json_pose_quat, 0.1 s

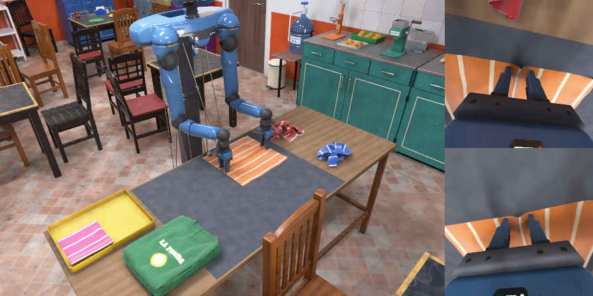R 422 -138 813, 0 0 -100, -100 0 0, 39. L 421 195 813, 0 0 -100, 100 0 0, 34. Base. Camera 1606 -1106 1981, -64 52 -56, 65 76 -3
{"right": {"position": [0.422, -0.138, 0.813], "rotation": [0.000, 0.707, -0.707, 0.002], "gripper": 0.039}, "left": {"position": [0.421, 0.195, 0.813], "rotation": [0.001, -0.707, -0.707, -0.002], "gripper": 0.034}, "base": [0.000, 0.000, 0.000]}

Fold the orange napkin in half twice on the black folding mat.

{"right": {"position": [0.422, -0.138, 0.809], "gripper": 0.033}, "left": {"position": [0.421, 0.195, 0.809], "rotation": [0.000, -0.707, -0.707, -0.002], "gripper": 0.033}}
